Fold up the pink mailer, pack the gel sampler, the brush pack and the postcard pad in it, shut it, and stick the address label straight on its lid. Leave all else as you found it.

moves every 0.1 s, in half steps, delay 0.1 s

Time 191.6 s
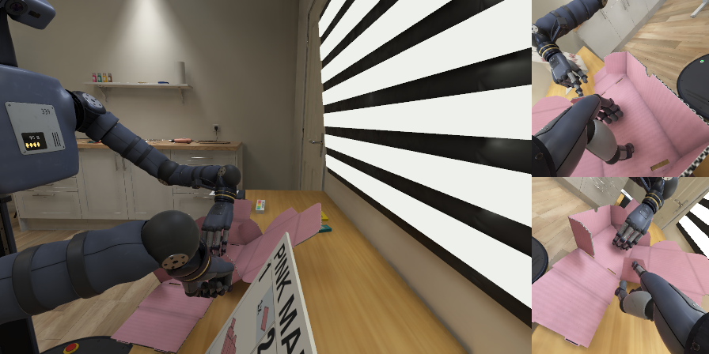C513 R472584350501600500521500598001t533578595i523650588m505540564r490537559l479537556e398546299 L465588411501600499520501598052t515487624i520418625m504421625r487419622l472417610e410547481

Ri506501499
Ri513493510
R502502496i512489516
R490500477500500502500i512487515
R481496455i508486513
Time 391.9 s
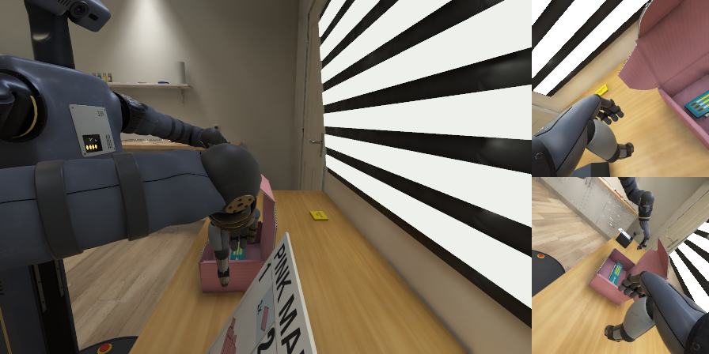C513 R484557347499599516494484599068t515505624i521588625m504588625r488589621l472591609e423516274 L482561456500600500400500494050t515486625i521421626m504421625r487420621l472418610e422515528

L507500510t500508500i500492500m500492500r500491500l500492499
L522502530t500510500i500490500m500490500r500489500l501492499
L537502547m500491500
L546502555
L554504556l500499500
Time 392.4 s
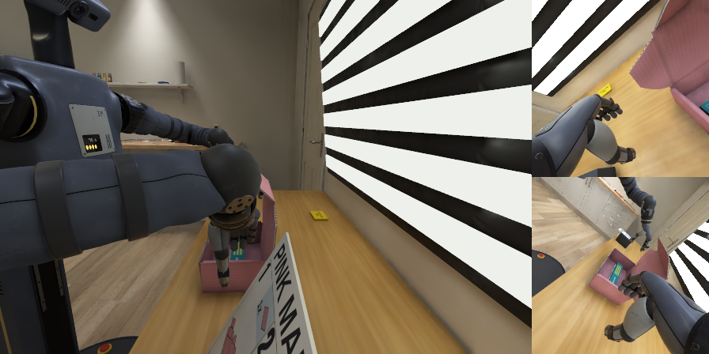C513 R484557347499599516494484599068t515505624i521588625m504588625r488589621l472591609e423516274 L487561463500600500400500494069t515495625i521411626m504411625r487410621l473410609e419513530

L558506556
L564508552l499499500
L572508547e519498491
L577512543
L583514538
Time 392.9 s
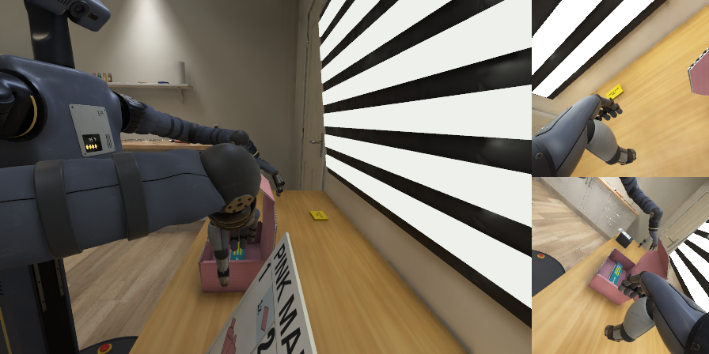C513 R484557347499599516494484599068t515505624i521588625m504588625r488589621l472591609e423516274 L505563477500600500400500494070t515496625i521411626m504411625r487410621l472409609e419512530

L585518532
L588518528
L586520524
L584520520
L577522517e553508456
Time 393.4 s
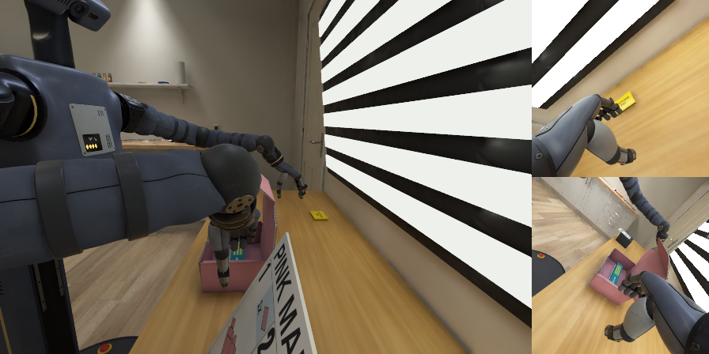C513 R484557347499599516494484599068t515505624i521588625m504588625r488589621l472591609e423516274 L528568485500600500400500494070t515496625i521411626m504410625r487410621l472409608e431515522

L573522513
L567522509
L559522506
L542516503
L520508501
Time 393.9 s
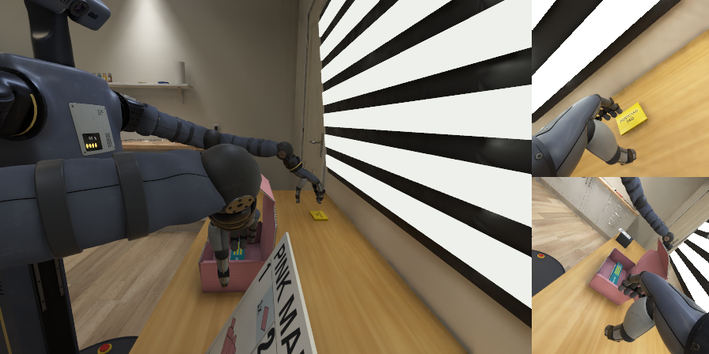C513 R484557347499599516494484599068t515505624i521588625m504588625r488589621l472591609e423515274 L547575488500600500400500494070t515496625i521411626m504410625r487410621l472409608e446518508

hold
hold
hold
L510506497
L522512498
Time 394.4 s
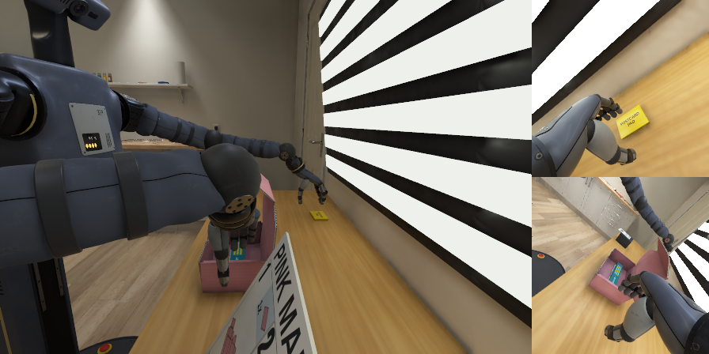C513 R484557347499599516494484599068t515505624i521588625m504588625r488589621l472591609e423515274 L548575488500600500400500494070t515496625i521411626m504410625r487410621l472409608e446518507

L530516498
L530520498502500500500
L526524498
L520526501
L512528501
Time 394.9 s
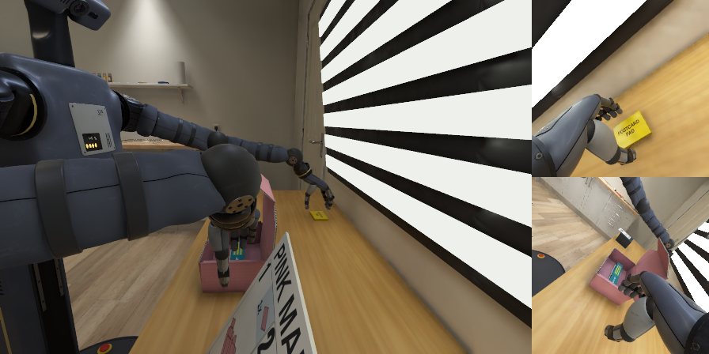C513 R484557347499599516494484599068t515505624i521588625m504588625r488589621l472591609e423515274 L555580487500600501400500494070t515496625i521411626m504410625r487410621l472409608e452519498

L508532501
L504532500500500500500
L502526500
L500514500
hold
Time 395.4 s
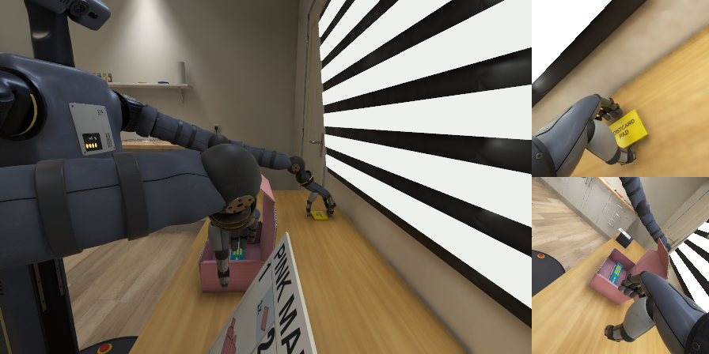C513 R484557347499599516494484599068t515505624i521588625m504588625r488589621l472591609e423515274 L557588487500600500400500494070t515496625i521411626m504410625r487410621l472409608e455522491

L500500500
hold
hold
L502502500t500496500i500502500m500504500r500505500l500504501
Lt500489500i500510500m500510500r500511500l500505501
L500502500m500506500r500506500l500505500
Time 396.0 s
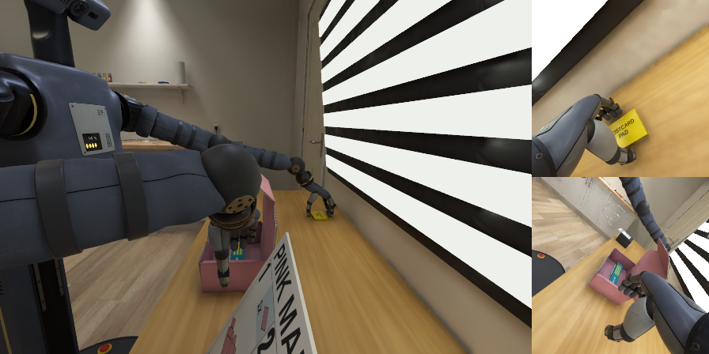C513 R484557347499599516494484599068t515505624i521588625m504588625r488589621l472591609e423515274 L557588487500600501400500494069t515496625i521411626m504411625r487410621l472410609e455522490

Lt500496500i500503500m500505500r500505500l500504500
L500502502498500500500t500497500i500503500m500504500r500503500l500504500
Lt501486498i500508499m500505499r500506500l500506500
Lt502469493i500518497m500509498
Lt503460488i500522495m500511497r500505500l500504500
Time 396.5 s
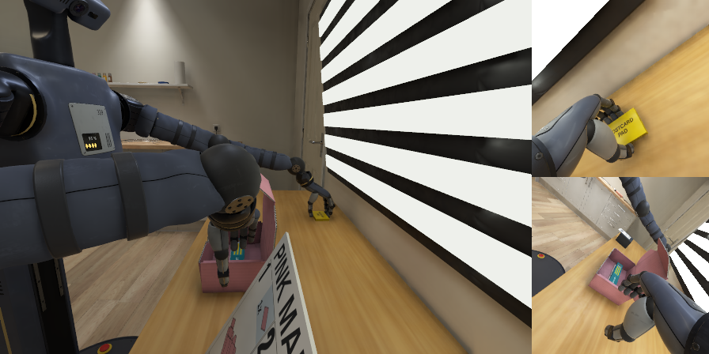C513 R484557347499599516494484599068t515505624i521588625m504588625r488589621l472591609e423515274 L557588487500600500400500494052t515487625i521420626m504419625r487420621l473418609e455522490

L498498500t502469492i500518497m500508498
L492482499t501476495i500516498m500508499r501503500l500504500
L486466499t500485498i500511499m500506500
L474466500t499489499i500509499m500505500r500502500
L464474497t499492499i500507499m500504499e470490554
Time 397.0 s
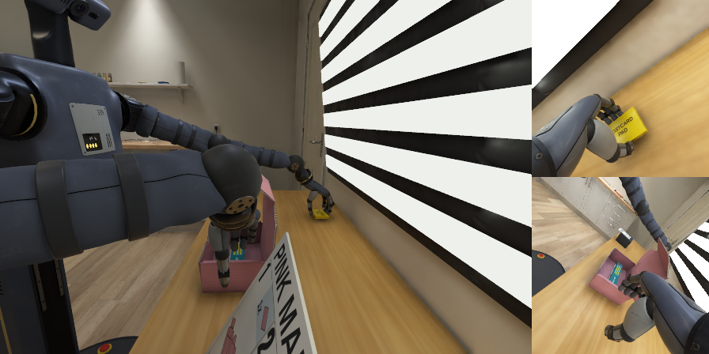C513 R484557347499599516494484599068t515505624i521588625m504588625r488589621l472591609e423515274 L555584487500600500400500494050t516485624i521420626m504420626r488420622l473425609e452521497

L453484493t499494499i500506499m500503499r500501500
L445486490500500500500t499495500i500504500m500502500
L435488487t499495500i500503500m500501500
L429486485t499496500i500502500
L427484485
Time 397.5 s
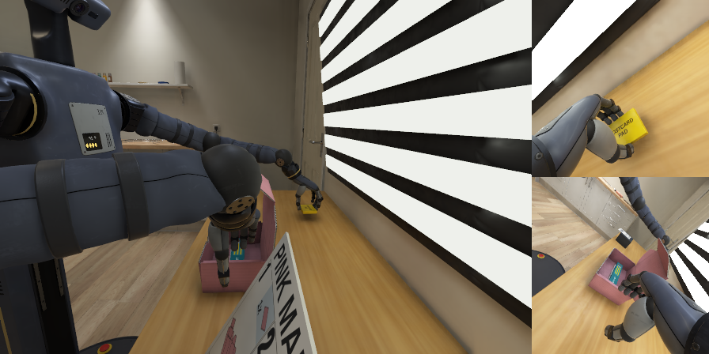C513 R484557347499599516494484599068t515505624i521588625m504588625r488589621l472591609e423515274 L540580485501600500400501494052t515488625i521421625m504421626r488421622l473425609e440520513

L427484485500500502500t500494500i500503500
L429482483t500492499
L428478481e461482537
L426476481
L426474479t500494500
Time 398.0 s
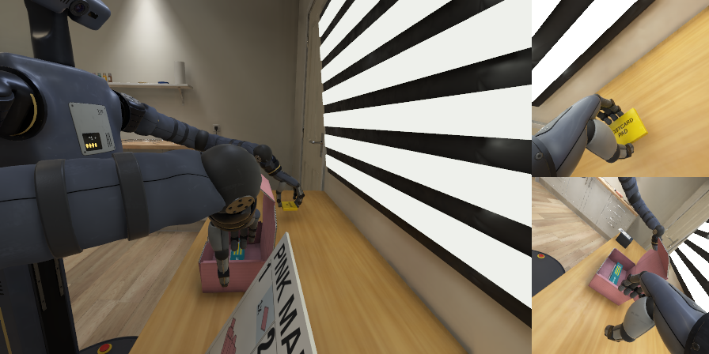C513 R484557347499599516494484599068t515505624i521588625m504588625r488589621l472591609e423516274 L521575481501600501400501494051t515487624i521420626m504420625r488421622l473425609e427517524

L426472475
L428472473
L430474469
L431476467
L431476459
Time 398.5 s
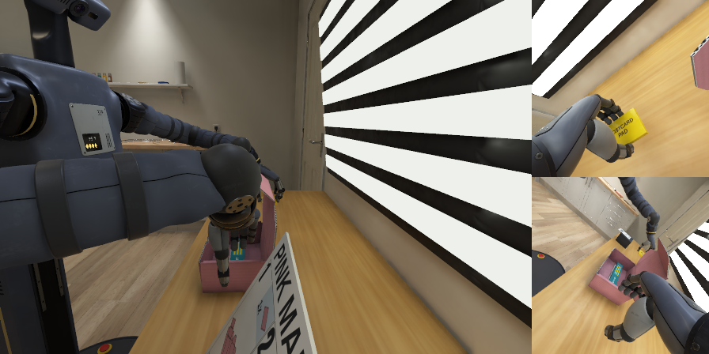C513 R484557347499599516494484599068t515505624i521588625m504588625r488589621l472591609e423515274 L503568475501600501400501494051t515487625i521421626m504420625r488421622l473425609e420514529

L430476451
L432478445e504496500
L438482440t501494499
L453488435
L467494430
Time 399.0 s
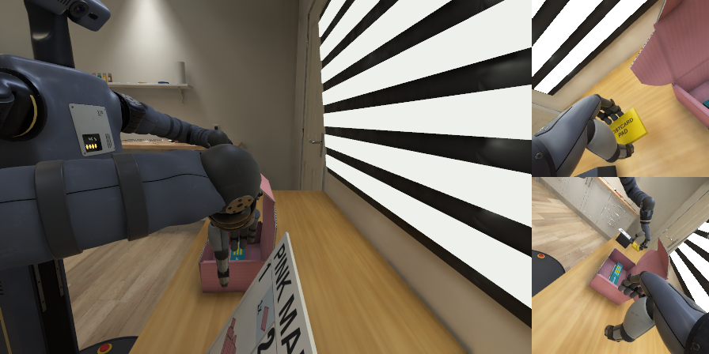C513 R484557347499599516494484599068t515505624i521588625m504588625r488589621l472591609e423516274 L483562460501600500400501494051t515487625i521420626m504420625r488421622l473425609e420515529

L479498425
L484500421m501502500
L488500417500498500500
L492500416e567532431
L496502418t500494500
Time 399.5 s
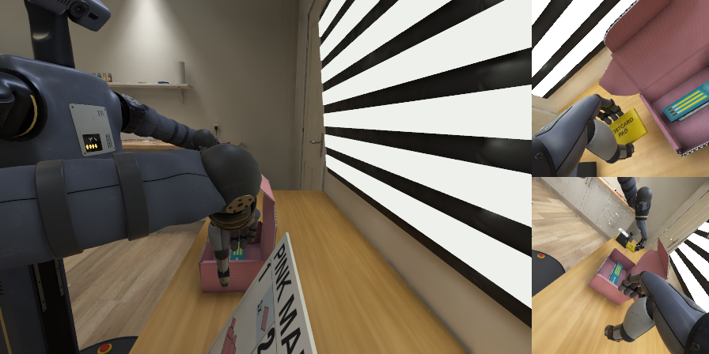C513 R484557347499599516494484599068t515505624i521588625m504588625r488589621l472591609e423516274 L478562441500600500400500493051t515487624i521420626m504420626r488421622l473425609e433523518

L498502420
L502502420
L506504419
L510506419t500495500e542512421
L513508423
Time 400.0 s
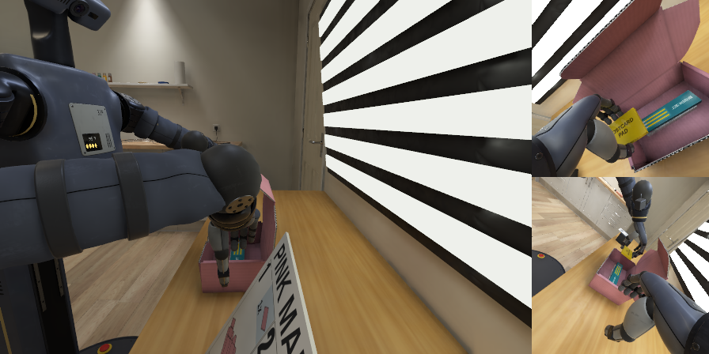C513 R484557347499599516494484599068t515505624i521588625m504588625r488589621l472591609e423515274 L478563417500600500400500493051t515487625i521421626m505420626r488421622l473425609e450531492

L513510433
L512514445
L511516463
L510520477
L509534487
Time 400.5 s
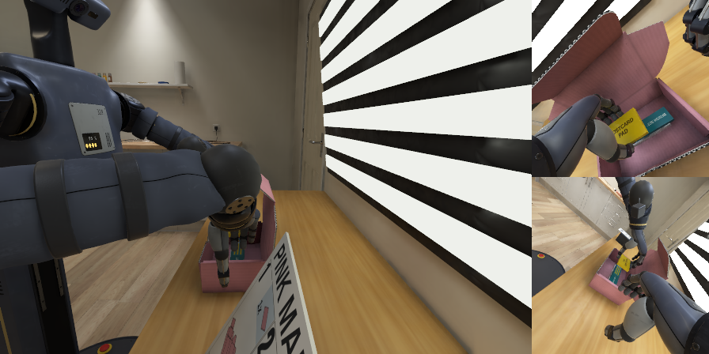C513 R484557347499599516494484599068t515505624i521588625m504588625r488589621l472591609e423515274 L481566402500600501400500493051t515487625i521421626m505421626r488421622l473425609e454533479

L507542491e496512498
L504530496
hold
hold
hold
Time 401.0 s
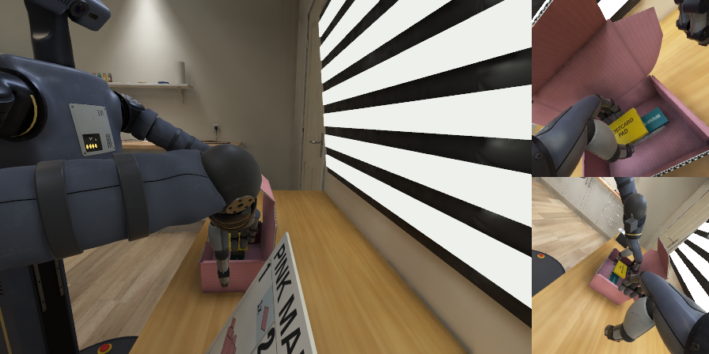C513 R484557347499599516494484599068t515505624i521588625m504588625r488589621l472591609e423516274 L483573400500600500400500493051t515487625i521421626m505421626r488421622l473425609e453535479

L502506502
L504512504
L502516504
L502518502498500500500
L502518502
L502518502
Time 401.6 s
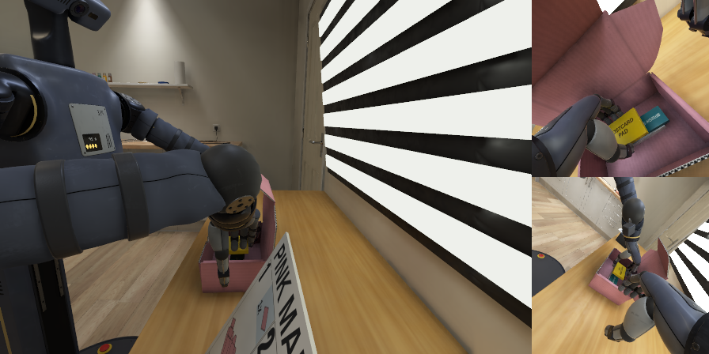C513 R484557347499599516494484599068t515505624i521588625m504588625r488589621l472591609e423516274 L483577401500600500400500493051t515487625i521421626m505421626r488421622l473425609e452537480

L502518502
L502514500
L500508500
hold
hold
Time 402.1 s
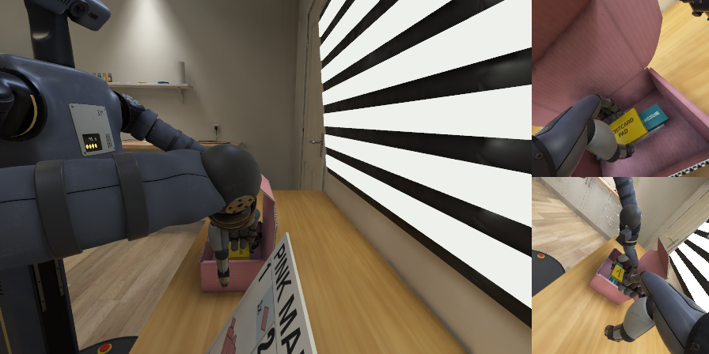C513 R484557347499599516494484599068t515505624i521588625m504588625r488589621l472591609e423516274 L484580401500600500400500493051t515487625i521421626m505421626r488421622l473425609e451538480

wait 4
L498502500
hold
hold
hold
Rt504503501i500503500m500501500
Rt529518500i501514498m500511501r500504500l500501500
Rt551543488i503532490m500529498r499516499l498507497
Rt551566469i504543480m500552486r497533493l494516492
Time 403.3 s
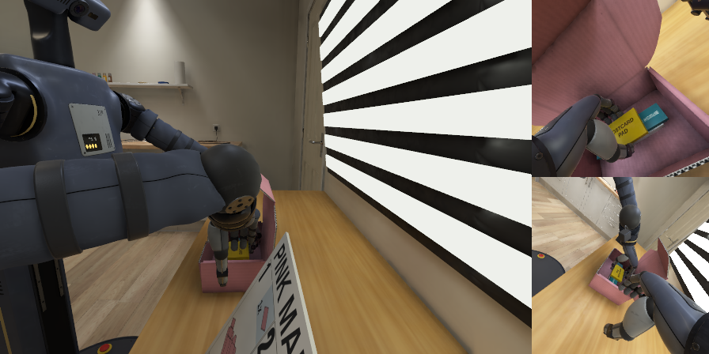C513 R484557347499599516494484599068t523509625i522593625m504591626r488589621l472591609e423516274 L483580401500600500400500493051t515487625i521421626m505420626r488421622l473425609e451538480

Rt522575455i504535480m500548481r495548479l490527482
Rt491561459m500531483r496538478l490526480
Rt483536475i501509492m500513489l493516486
Rt489513491i501503497m500503497
Rt495498505i501494505m500477514r500492507l499502498
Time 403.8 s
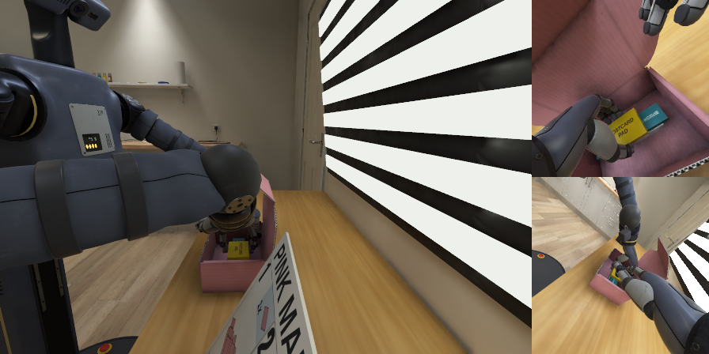C513 R484557347499599516494484599028t561602575i526639602m504650606r483643599l462617592e423516274 L483580401500600500400500493051t515487625i521421626m505420626r488421622l473425609e451538480

Rt492488515i502482514m501419515r503450523l502479511
Rt484482518i502477517m501394475r506405501l511437507
Rt477481514i502482511m501419446r507407454l516421475
Rt481487507m501467448r506444442l512444452
Rt490493503i500492504r502487461l508481459 L500500500
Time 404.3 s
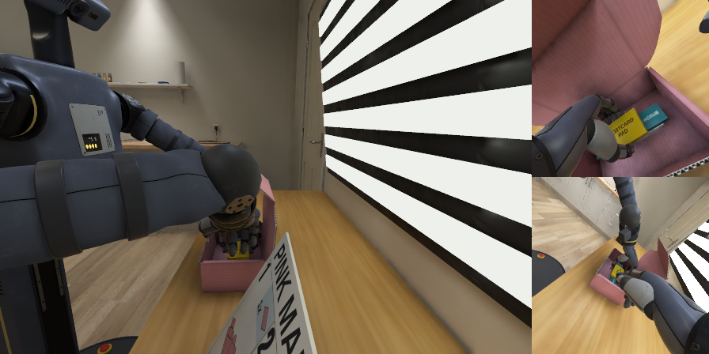C513 R484557347499599516494484599000t543586593i529618618m505543592r488549602l470556599e423516274 L483580401500600500400500493051t515487625i521421626m505420626r488421622l473425609e451538480

Rt497498499m500500493l503500481
Rt500498500m500501495r500501494l501501494
R504500494m500501496r500501495 Lt500497500i500501500m500501500
R509502483498500500500t500499500m500501497r500501496 Lt500499500i500499500m500500501r500500501
R514502475496502500500 Lt500502500i500498500m500498500r500498500l500498500
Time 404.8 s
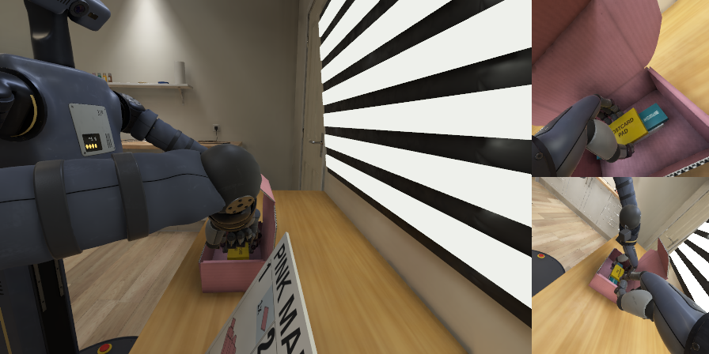C513 R485557347499599516494484599000t533578595i529610622m506540565r490537560l478537555e423516274 L483580401500600500400500493052t515487625i521421626m505420626r488421622l473425609e451538480

R518502473496502500500 Lt500503500i500497500m500497500r500497500l500497500
R522502474494502498500 Lt500504500i500496500m500496499r500496499l500495500
R525502482494502498500 Lt500507500i500493500m500493500r500492500l500489500
R527502488494504500500 L500504500t500505500l500490500
R530502496494504500500 L500508500m500496500
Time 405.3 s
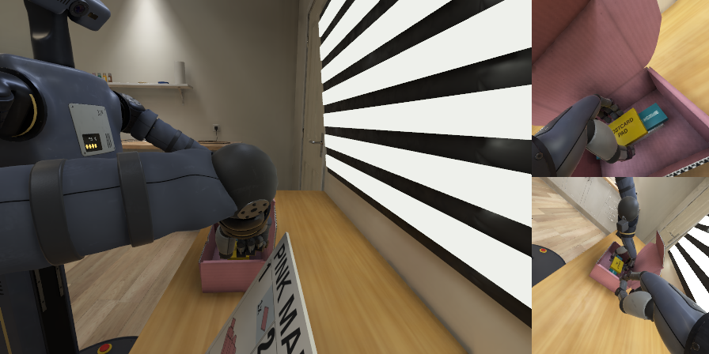C513 R490557340500599512496488599000t533578594i529610622m505540564r490537559l478537555e425515275 L483580401500600500400500493061t515492625i521415626m505416626r488416622l473418610e451538480

R532500500494504500500 L498512500
R532498502494506498500 L498514502l500499500
R534498504494506498500 L498516502l500498500
R536500503494506500500 L498516502m499500500
R534500504496504500500 L498516500
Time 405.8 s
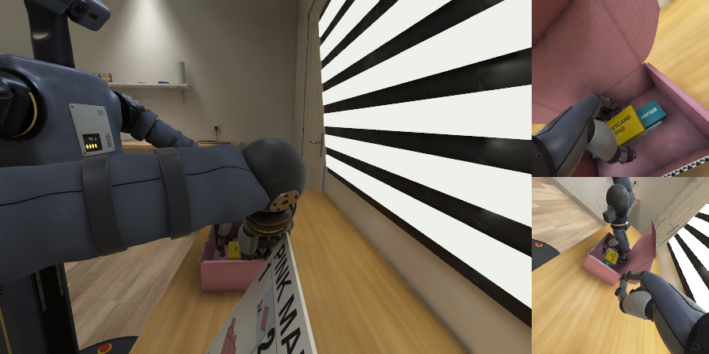C513 R499557339500600506501494600000t533578594i529610622m505540564r490537559l478537555e433516280 L483584401500600500400500493068t515495625i521412626m505412626r488411622l473410609e449540480

R530498504496504498500 L500514500
R520498503 L498510500
R508498501
hold
R500500500
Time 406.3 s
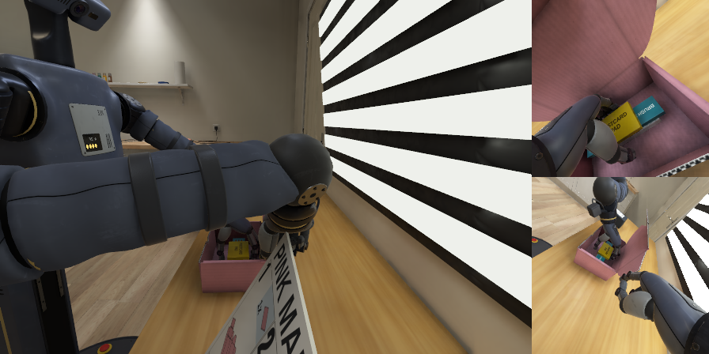C513 R505557340500600504503496600000t533578594i529610622m505540564r490537559l478537555e436516283 L483587401500600500400500493068t515495625i521412626m504412626r488411622l473411609e448541480

hold
L500504500
L500512500
L500516500
L498516500
Lt500495500i500502500m501501500
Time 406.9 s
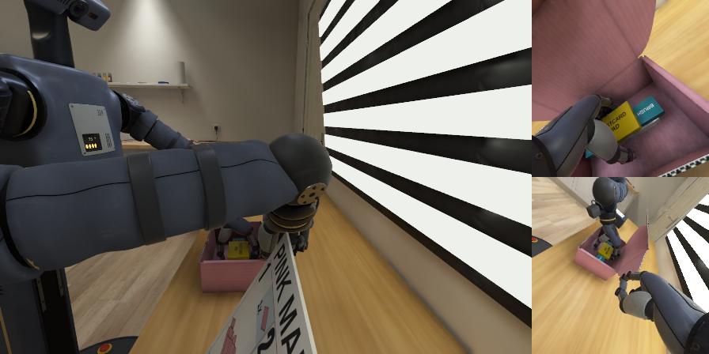C513 R505557340500600504503496600000t533578594i529610622m505540564r490537559l478537555e436516283 L483588401501600499400501493068t515495625i521412626m503412625r488411622l473411609e448541480

Lt501487500i500506500m501504500
L498514500t501480499i499510500m501506500
L498512502t501481499i500509500m501505500
L500512502t501486499i500505500m500502500
Lt501497500i500501500m500498500
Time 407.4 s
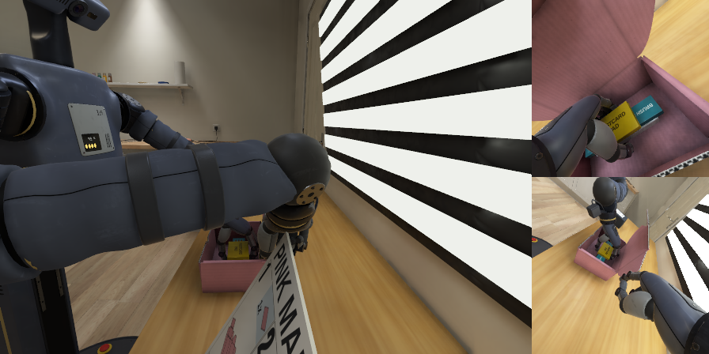C513 R505557340500600504503496600000t533578594i529610622m505540564r490537559l478537555e436516283 L483588401500600499400500493051t515483624i521418626m504417625r488411622l473411609e448541480

Lt500503500i500499500
Lt500505500i500497500m500497500
L500512502502500502500t500506500
Lt500507500i500496500
Li500495500
R506502502 Lt500506500m500499500
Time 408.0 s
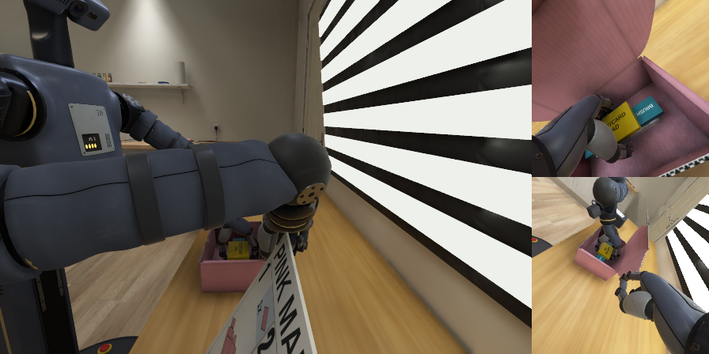C513 R505557340500600504503496600000t533578594i529610622m505540564r490537559l478537555e436516283 L483588401500600499400500493055t515486624i521418625m504414625r488411622l473411609e448541480

R514502501
R520504503
R522504504 Li500495500
R522504504e517494513 Lm500499500
R521502507 Lt500504500
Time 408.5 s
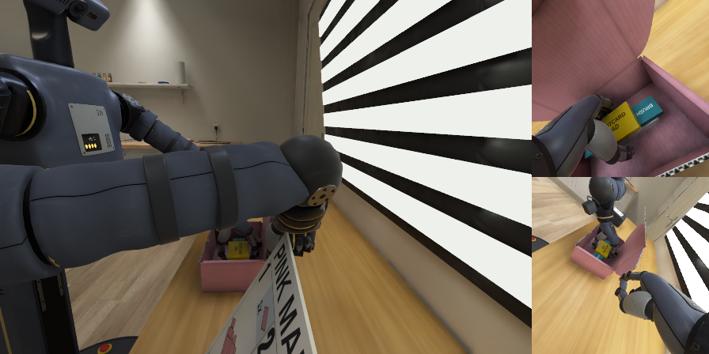C513 R509558340500600504503496600000t533578594i529610622m505540564r490537559l478537555e440516286 L483588401501600499400501493058t515489624i521418625m504413625r488411622l473411609e448541480

R519500513500502500500
R517500519
R512500523
R502500526
R491502521
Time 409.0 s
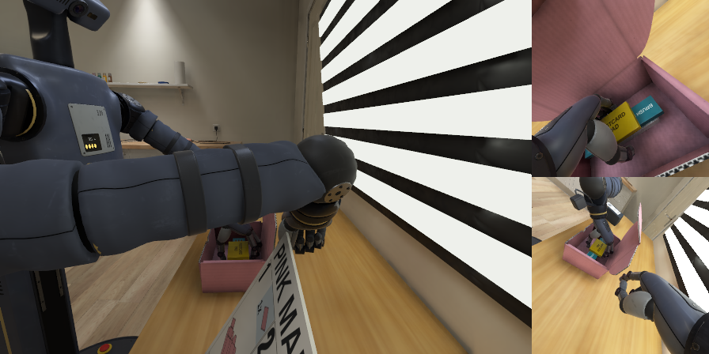C513 R513558344500600504504496600000t533578594i529610622m505540564r490537559l478537555e443516289 L483588401501600499400501493060t515491624i521418625m504413625r488411622l473411609e448541480

R481504509502500500500
R474504500
R472504496504502502500i500501499 L498512502
R474502500
R474504500504502500500
